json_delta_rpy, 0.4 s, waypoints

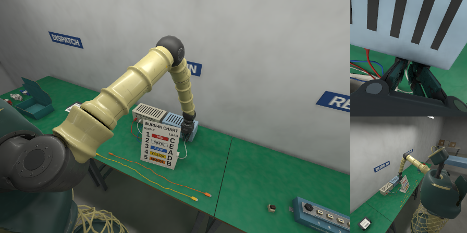R 665 -582 62, 0 -1 -100, -32 -95 1, 10. Base. Camera -126 -536 945, 76 4 -65, 10 -99 5

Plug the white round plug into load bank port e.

{"arm": {"position": {"x": -0.1, "y": 0.7, "z": 0.3}, "rotation": {"roll": -0.2, "pitch": -0.4, "yaw": 0.0}, "grip": 0.20}, "base": {"forward": 0.1, "left": 0.0, "turn_left": 0.0}}
